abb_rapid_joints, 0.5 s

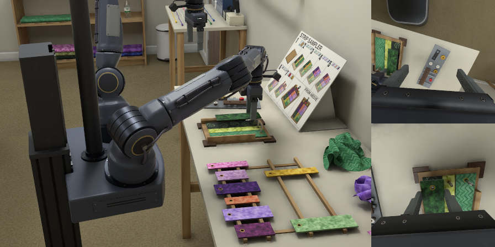R joints -17 76 43 49 -58 83 -116, 562 109 907, 0 0 -100, -18 -98 0, 50. L joints -11 8 -18 84 -17 85 -6, 421 341 1127, 0 0 -100, 0 100 0, 110. Torso joints 508. Base. Camera -131 -1337 1629, 26 86 -43, 95 -30 -1
T_ROB_R: MoveAbsJ [-16.7,76.1,42.6,48.8,-58.1,83.3,-116.3], vmax, fine, tool0;
T_ROB_R: g_MoveTo 50.0;
T_ROB_L: MoveAbsJ [-10.6,8.4,-17.8,84.2,-17.4,85.5,-5.9], vmax, fine, tool0;
T_ROB_L: g_MoveTo 110.0;
Set_torso [507.5];
Set_base [0.0,0.0,0.0];

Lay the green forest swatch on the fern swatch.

T_ROB_R: MoveAbsJ [-15.8,78.0,41.4,49.9,-58.7,80.5,-115.8], vmax, fine, tool0;
T_ROB_R: g_MoveTo 64.0;
